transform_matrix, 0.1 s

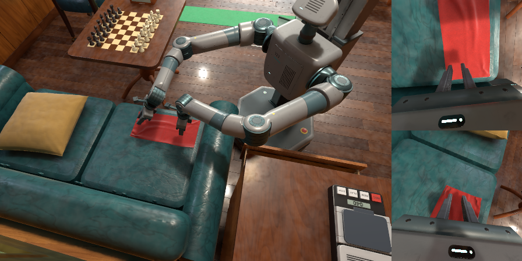R 848 -297 553, 47 -30 -83, -50 -86 2, 30. L 678 -104 549, 12 -10 -99, -66 -75 -1, 27. Camera 885 472 1604, -22 -44 -87, -85 52 -5
right matrix: 0.725 -0.503 0.471 0.848 -0.407 -0.864 -0.295 -0.297 0.555 0.023 -0.831 0.553; gripper: 0.030
left matrix: 0.739 -0.663 0.123 0.678 -0.655 -0.749 -0.100 -0.104 0.158 -0.007 -0.987 0.549; gripper: 0.027

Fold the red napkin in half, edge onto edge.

right matrix: 0.841 -0.328 0.431 0.812 -0.268 -0.944 -0.194 -0.300 0.470 0.048 -0.881 0.545
left matrix: 0.808 -0.563 0.173 0.699 -0.554 -0.827 -0.100 -0.114 0.199 -0.015 -0.980 0.542
